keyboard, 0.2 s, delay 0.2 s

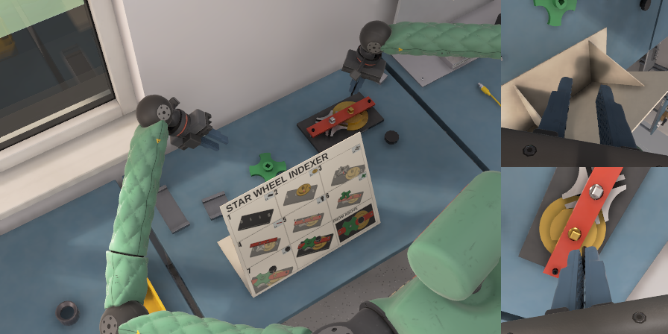R 286 1495 1237, -16 99 -2, -95 -15 29, 4. L -98 1396 976, 71 71 7, 70 -71 9, 26. Base. Camera 1647, -1 84 54, 100 1 0

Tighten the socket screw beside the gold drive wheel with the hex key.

R> d19 f20 w13 i1 q12 l2 x4
